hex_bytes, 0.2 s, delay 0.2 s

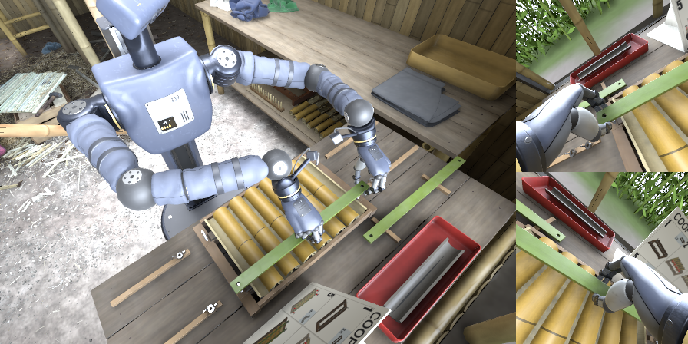R 86 677 325, 0 100 0, 61 0 -79, 24, tips 15 27 124, 23 67 125, 6 66 125, -10 43 56, -22 42 51. L 268 678 462, -10 99 -8, -60 0 80, 24, tips 15 -26 124, 24 -65 125, 6 -66 125, -10 -42 56, -22 -42 51. Base. Camera 1552, -5 79 62, 100 7 0

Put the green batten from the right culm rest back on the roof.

7FF7FA820800800800E6A8008008008008008008008008008008008008008008007FB7FB82B800800800E61800800800800800800800800800800800800800800800800800800
